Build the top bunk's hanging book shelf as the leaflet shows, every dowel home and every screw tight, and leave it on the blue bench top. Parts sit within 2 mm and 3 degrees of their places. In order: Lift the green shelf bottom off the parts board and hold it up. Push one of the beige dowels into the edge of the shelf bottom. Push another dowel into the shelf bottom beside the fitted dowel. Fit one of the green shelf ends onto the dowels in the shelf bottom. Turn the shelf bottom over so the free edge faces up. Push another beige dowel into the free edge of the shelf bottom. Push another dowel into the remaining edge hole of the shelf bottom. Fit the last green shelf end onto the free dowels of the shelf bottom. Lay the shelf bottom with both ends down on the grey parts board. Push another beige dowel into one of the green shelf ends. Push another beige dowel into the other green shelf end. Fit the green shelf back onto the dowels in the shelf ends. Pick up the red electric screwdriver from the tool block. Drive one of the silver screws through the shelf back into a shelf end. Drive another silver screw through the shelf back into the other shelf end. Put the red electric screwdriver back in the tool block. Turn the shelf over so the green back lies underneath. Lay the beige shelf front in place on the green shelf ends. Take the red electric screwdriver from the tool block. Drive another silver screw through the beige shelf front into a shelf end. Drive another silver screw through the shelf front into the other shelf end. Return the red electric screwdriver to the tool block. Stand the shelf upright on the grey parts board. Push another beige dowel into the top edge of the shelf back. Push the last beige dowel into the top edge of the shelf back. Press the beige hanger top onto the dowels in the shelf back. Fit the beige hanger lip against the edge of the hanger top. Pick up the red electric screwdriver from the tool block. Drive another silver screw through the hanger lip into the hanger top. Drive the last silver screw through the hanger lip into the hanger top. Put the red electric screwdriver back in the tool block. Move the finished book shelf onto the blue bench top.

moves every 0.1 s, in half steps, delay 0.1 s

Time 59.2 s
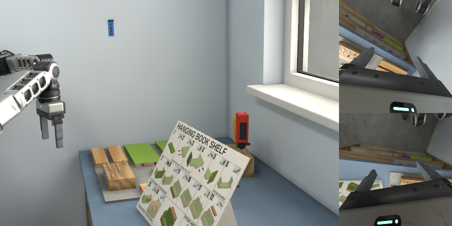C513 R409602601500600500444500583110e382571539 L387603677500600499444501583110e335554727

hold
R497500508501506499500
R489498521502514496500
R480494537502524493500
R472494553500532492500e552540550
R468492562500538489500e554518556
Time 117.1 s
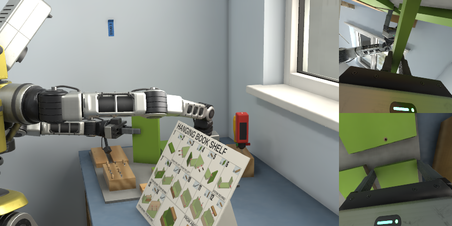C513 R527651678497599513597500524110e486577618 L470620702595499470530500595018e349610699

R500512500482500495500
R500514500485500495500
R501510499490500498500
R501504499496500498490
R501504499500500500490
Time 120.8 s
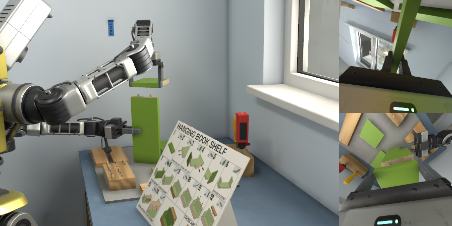C513 R475578700501600499405501533109e474544631 L470620702595498470530500595018e349610698

R500506500
hold
hold
hold
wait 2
R500510503
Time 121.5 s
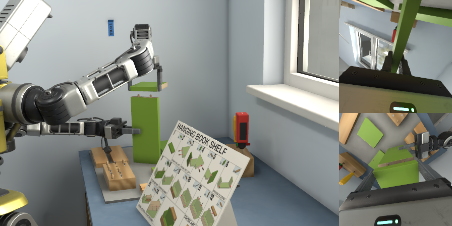C513 R475580700500600500405500532109e475544630 L470620702595498470530500595018e349610699

R501520504
R501520501499498501500
R501512501
R500508500
R500510500
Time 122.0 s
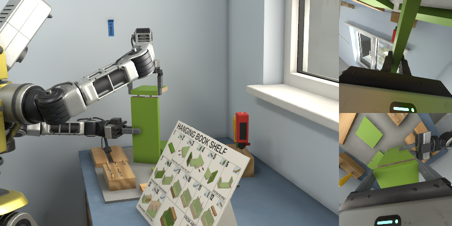C513 R475584700500600499405500531109e475546631 L470620702595498470530500595018e349610698

R500516500
R503524500
R504530499
R504538499
R504546499
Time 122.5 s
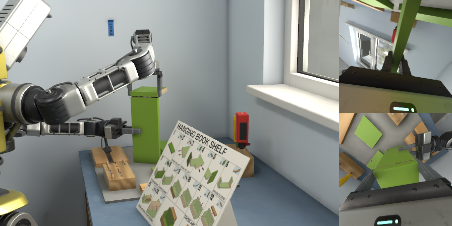C513 R475586700500600500405500531109e476547630 L470620702595498470530500595018e350610698

R506550500
R506550500
R506546500
R506536500
R504526502
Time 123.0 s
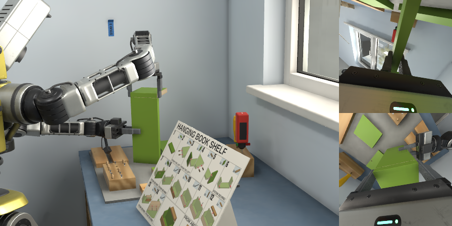C513 R475586700500600501405500531109e477548630 L470620702595498470530500595018e350610698

R504516502
R501510501
R501508501
hold
hold
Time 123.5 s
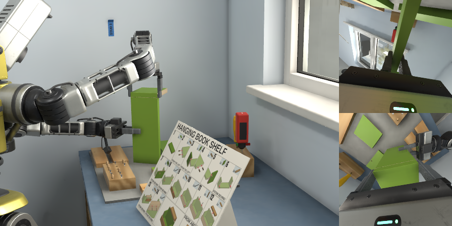C513 R475586701500600500405500531109e476547630 L470620702596498470530501596018e349610699

R501508499
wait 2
R501504501499500501514
R501500501
R500500500500500500500
hold
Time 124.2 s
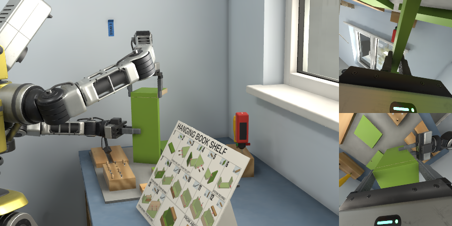C513 R475586701500600500405500531110e476547630 L470620702595498470530501595018e349610699

hold
R500498500
R500494500499500496500
R500490500497500494500
R500488500498500491500
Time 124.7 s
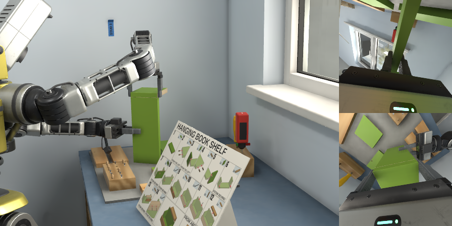C513 R475586701501600499405502531110e476547631 L470620702595498470530501595018e349610698

R500486500498500491500
R501484499496500490500
R503484500498500491500
R503484500500500494500
R503482500501500499500
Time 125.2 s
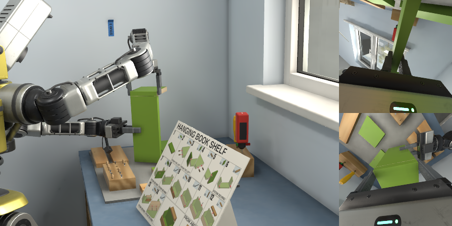C513 R475584701505600497405506531110e475546632 L471618701595496470530501595018e350610698

R501476499500500497500
R500472500499500493500
R500470500499500496500
R503470500501500501500
R503466500501500499500
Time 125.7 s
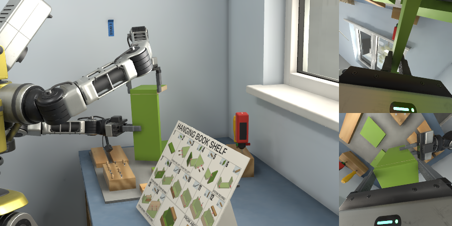C513 R475582701505600497405505532110e474545632 L471617701595496470530501595018e350610698

R500462500500500494500
R500460500502498496500
R501462499501498501500
R501466499
R500488500499500501500
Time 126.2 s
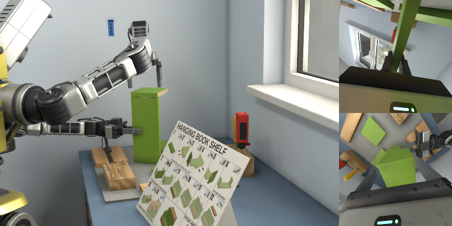C513 R475575701505600499405505531110e472542633 L470620701595499470530501595018e349610698

R500512497501500504500
R502520496502500509500
R500514497501500507500
hold
R500502500
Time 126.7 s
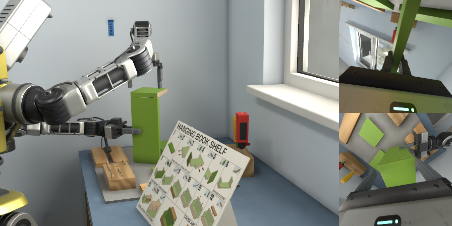C513 R475578700500600500405501531110e474544631 L470620702595499470530501595018e349610699

R500502500500500500460e499494496
R500502500500500500460
R500500500500500500460
R500500500500500500460
R500500500500500500460
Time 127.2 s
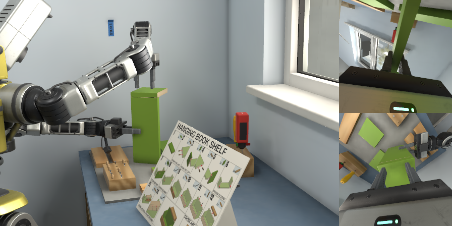C513 R475578700500600500405501531030e474543631 L470620702595499470530501595018e349610699

R500500500500500500470
hold
hold
hold
hold
hold
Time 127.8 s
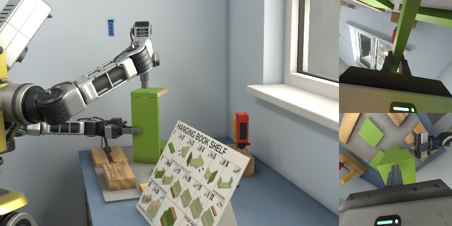C513 R475578700500600500405501531000e474543631 L470620702595499470530501595018e349610699

hold
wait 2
R500502500
R500514500
R501526499
R501532499
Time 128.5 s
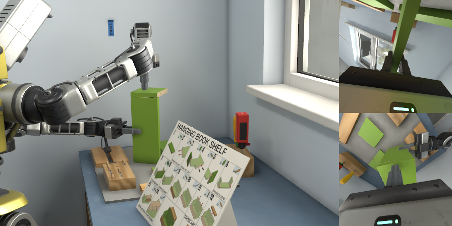C513 R475581700500600500405501531000e475544631 L470620702595499470530501595018e349610699

R503532497
R504538499
R504548502
R504552502
R504548502
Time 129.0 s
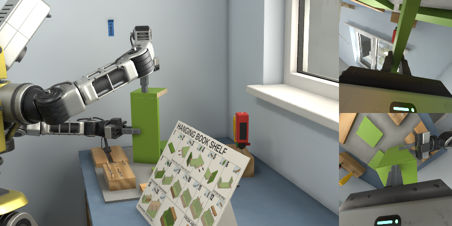C513 R475582699501600501405500531000e476545629 L470620701595499470530500595018e350610698

R506540503
R504528504
R503518506
R501510504
R500508503
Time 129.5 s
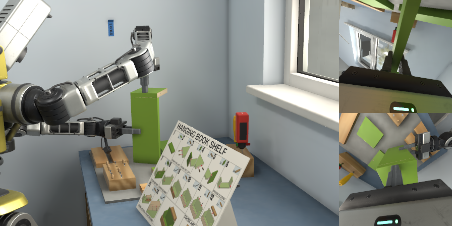C513 R475582700500600500405500531000e475545630 L470620702595499470530501595018e349610699

hold
hold
R500482500
R502460496500504500522
R498468477500520500500
R498500453500538500500
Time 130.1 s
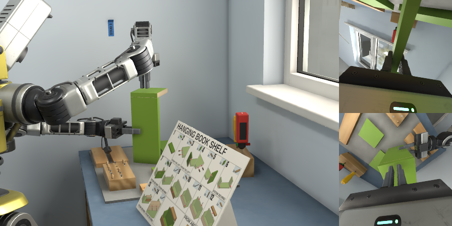C513 R475577698500600499407500537022e475543629 L470620702595499470530501595018e349610699

R500524435500554500500e533506432
R497536423500564500500
R496540419500568500500
R496542416500568500500 L500496500
R496542416500568500500 L500472500
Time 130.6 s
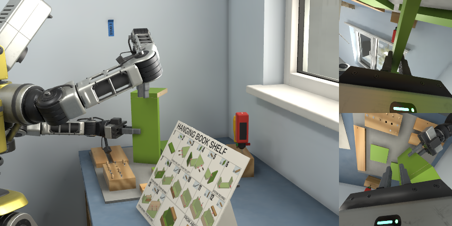C513 R474586678501600500442500582022e484548609 L470620702595499470530501595018e349610699

R496542416500568500500 L500446500501500499500
R496540416499570501500 L499434499514498495500
R496540416499570501500 L500446500527496491500
R498542418499568501500 L500468500544494486500
R499540419500566500500 L500490500557492485500
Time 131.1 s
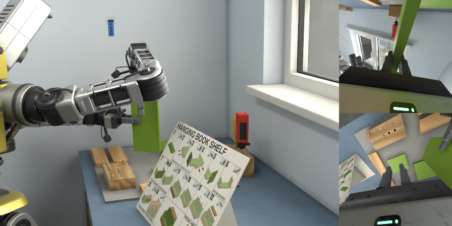C513 R473596658500600500496500600022e487556591 L470608702596500472528486595018e347604704

R497536429500560500500 L499498501567488484500
R497530440500550500500 L499496501573486482500
R498522456499538501500 L499498501576488482500
R500514470499524501500 L499498501577488483500
R499506484500512500500 L500498503577488486500
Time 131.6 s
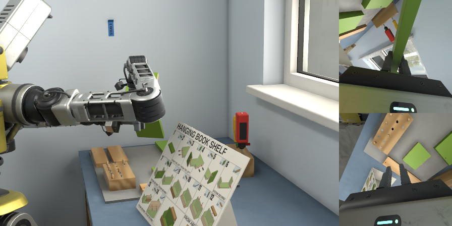C513 R473604641500600500543500590022e484569573 L470608702599502485511421560018e344606704

L499498501577488489500
L499496501577488492500
L499496501577488495500
L499496501577488495500
L497496500577490497500e516406520
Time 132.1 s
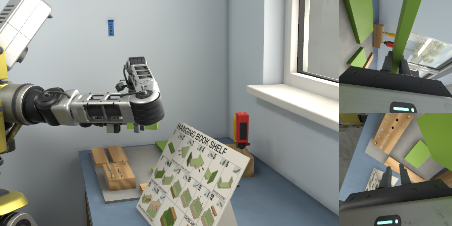C513 R473604640500600500544500590022e484569572 L470608703600503499503401489018e344594709

L497496500578490499500
R497504500 L497494503576490500500
R483516508 L497498503578490505500
R463532515 L497496503578490507500
R444550522 L497496503576490509500
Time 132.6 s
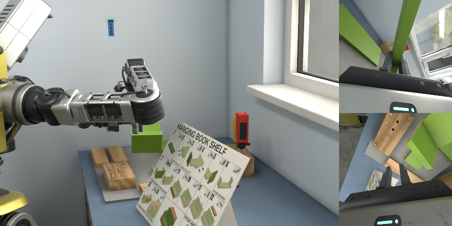C513 R469608642500600500544500590022e485569573 L469608703599504511511435425018e352572709

R432562527e508480539 L497496503575490510500
R428566531500500500500 L500494503568490508500e519476485
R428564531 L499496501559492505500e507506496
R427566530 L499506501545494505500e501522501
R431564528 L499516499532498503500e500530503
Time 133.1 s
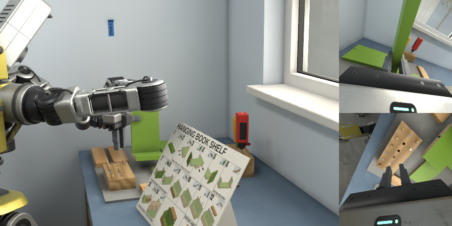C513 R450625650500600499544500590022e488562589 L469608704597503522523491403018e357567706

R452556519 L499526499517498501500e498540504
R475546512 L499530499
R491526502 L499524499501500499500
R497508500 L500514500
R500500500 L500508500
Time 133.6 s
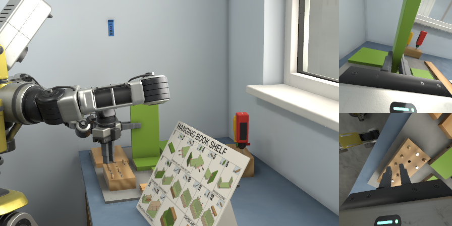C513 R443635653500600500544500590022e488562599 L469614704597501523523499403018e357574706

hold
hold
hold
hold
hold
hold
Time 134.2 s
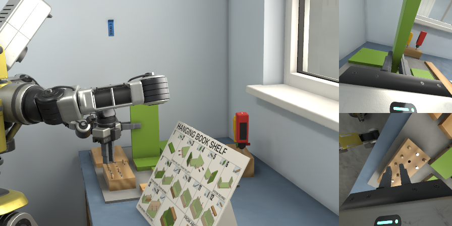C513 R443635653500600500544500590022e488562599 L469614704597501523523499403018e357574706

hold
hold
R501512501
R501524501
R500530500
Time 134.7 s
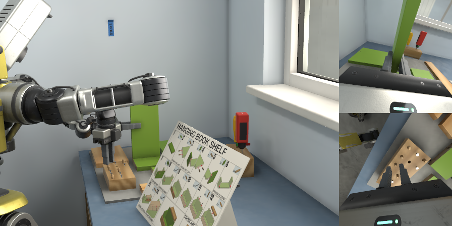C513 R444638653500600500544500590022e488563600 L469614704597501524524499403018e357574706

R500526500
R500516500
R500506500
hold
hold
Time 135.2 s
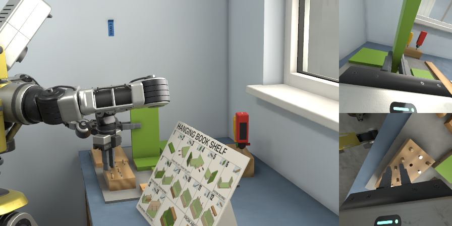C513 R443641653500600500544500590022e488565601 L469614704597501524524499403018e357574706

R500500500500500500478
hold
hold
hold
hold
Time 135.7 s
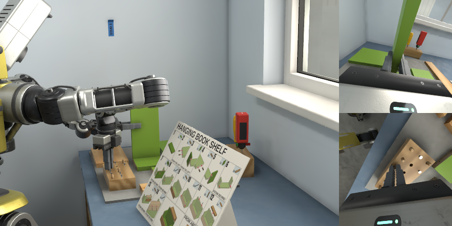C513 R443641653500600500544500590006e488565601 L469614704597501524524499403018e357574706

hold
R501496501
R501478501
R501458501
R503446506
R509442513
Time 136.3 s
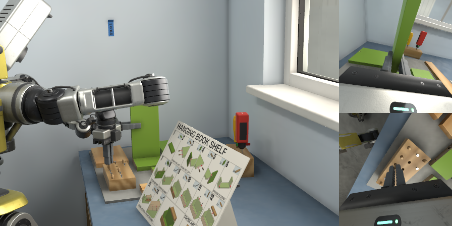C513 R444634653500600500544500590006e488562599 L469614704597501524524499403018e357574706

R524436535
R537430555e492468521
R543426567e492462527
R544426568
R547426568
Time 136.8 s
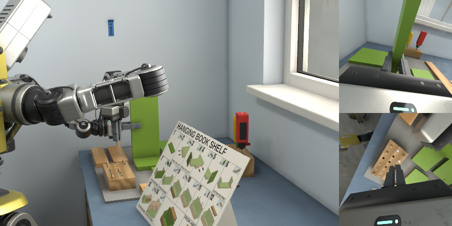C513 R453614667500600500544500590006e486555603 L469614704597501524524499403018e357574706

R547426568
R545424570
R545424570
R545426567e475464550
R545426567
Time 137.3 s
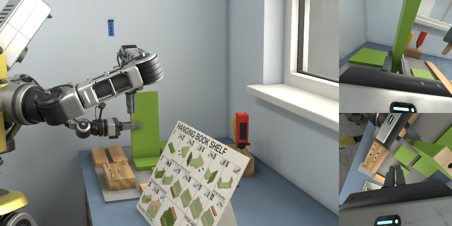C513 R465594686499600500544501590006e481546616 L469614704597501524524499403018e357574706

R547424568
R545426570
R544430566
R543436561
R532462547
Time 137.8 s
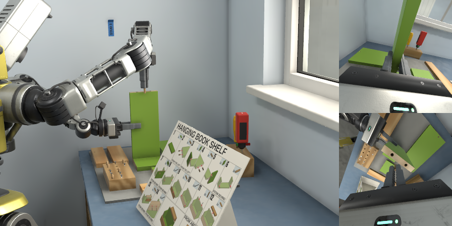C513 R477574703499600500544501590006e470540635 L469614704597501524524499403018e357574706

R520494531
R512508513
hold
hold
hold
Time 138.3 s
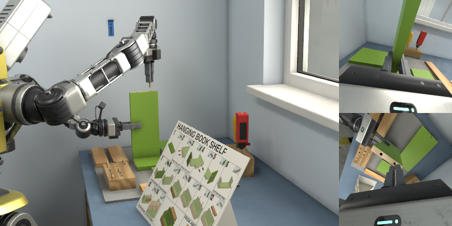C513 R480573707500600500544500590006e466540640 L469614704597501524524499403018e357574706

hold
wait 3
R500510497
R500518494
R500520494
R500516497
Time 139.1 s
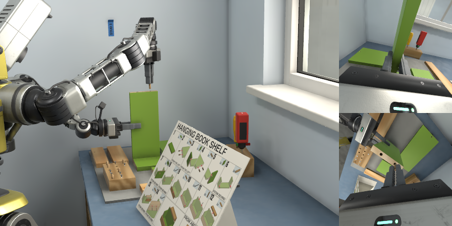C513 R480576706500600500544500590006e468541638 L469614704597501524524499403018e357574706

R500514500
R500514500
R503520500
R503524500
hold
